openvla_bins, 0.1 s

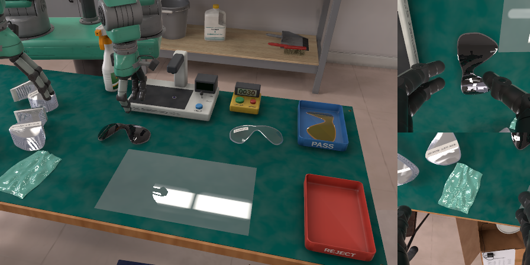R -416 -92 799, -1 80 60, 100 0 2, 126, tips 0 -75 146, 12 74 147, -12 74 147. L -179 -85 959, 1 80 61, -28 58 -76, 46, tips 0 32 146, 12 -31 147, -12 -31 147. Camera 621, 1 -80 -60

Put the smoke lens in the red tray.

128 128 128 128 128 128 255 128 128 128 128 128 128 128 128 128 122 136 134 129 123 125 94 128 128 128 128 128 128 128 128 128
